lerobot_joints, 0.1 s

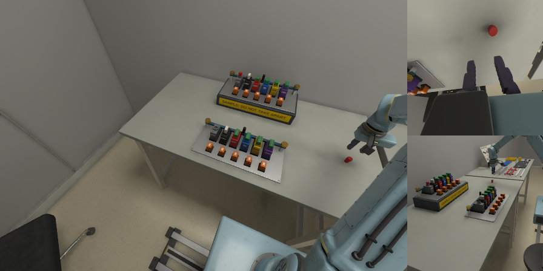R joints 15 34 -4 91 -15 63 -36, 582 -167 111, 1 -1 -100, 0 -100 1, 32. Torso joints 453. Base. Head 24 50. Camera 10 216 616, 59 26 -77, 41 -91 0
{"j1.pos": 14.9, "j2.pos": 34.2, "j3.pos": -3.9, "j4.pos": 91.3, "j5.pos": -15.0, "j6.pos": 63.2, "j7.pos": -36.4, "grip.pos": 44, "t1.pos": 452.9, "forward.pos": 0.0, "left.pos": 0.0, "turn_left.pos": 0.0, "pan.pos": 23.9, "tilt.pos": 49.9}

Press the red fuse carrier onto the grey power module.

{"j1.pos": 17.7, "j2.pos": 38.3, "j3.pos": -3.8, "j4.pos": 88.4, "j5.pos": -14.2, "j6.pos": 61.5, "j7.pos": -38.4, "grip.pos": 44, "t1.pos": 452.8, "forward.pos": 0.0, "left.pos": 0.0, "turn_left.pos": 0.0, "pan.pos": 23.9, "tilt.pos": 49.9}
